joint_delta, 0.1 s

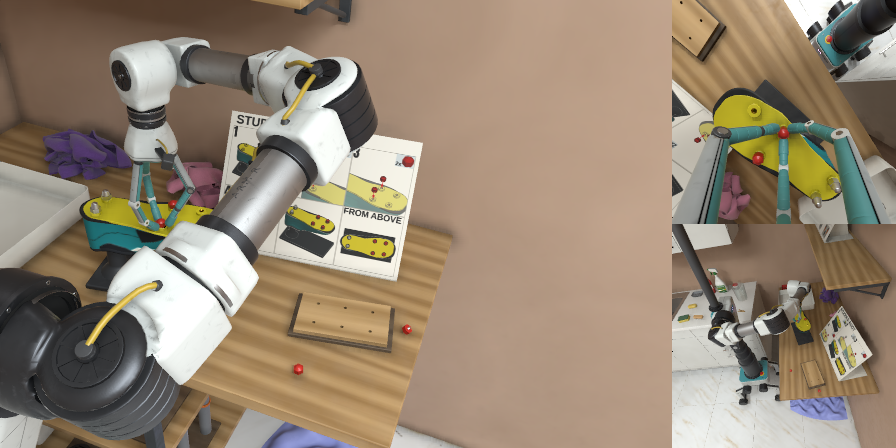R joints 118 18 -110 91 -68 79 135, 502 38 183, 0 0 -100, -36 93 0, 14, tips 0 -14 198, 11 6 199, -13 7 199. Torso joints 304. Camera -238 -471 840, 78 19 -60, 29 -95 8

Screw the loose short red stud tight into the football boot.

R485504521498485516337501t500499500i502500500m500501500
